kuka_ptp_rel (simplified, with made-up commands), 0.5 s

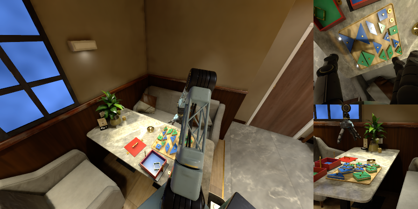R joints 56 41 10 104 -11 37 -36, 501 -493 331, 0 0 -100, 100 -7 0, 152, tips 0 -93 176, 30 122 160, 0 90 178, -30 122 160. Torso joints 712. Base. Camera 11 150 1134, 67 -50 -55, -60 -80 0

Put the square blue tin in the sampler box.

PTP_REL {A1 -14.12, A2 2.69, A3 -10.25, A4 -13.04, A5 10.53, A6 9.49, A7 43.88}
